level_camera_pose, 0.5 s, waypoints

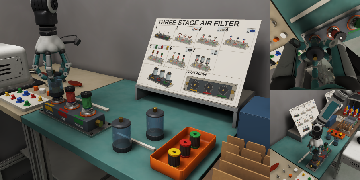R -308 237 855, 0 100 0, -49 -1 -87, 48, tips 0 -31 146, 31 -10 146, 19 26 146, -19 26 146, -30 -10 146. Base. Camera 391, -1 33 94, 100 3 0
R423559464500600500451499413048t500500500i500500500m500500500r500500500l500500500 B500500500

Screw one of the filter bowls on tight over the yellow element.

R423564464500600500451500413033t500516493i479505490m487481490r512483491l521507491
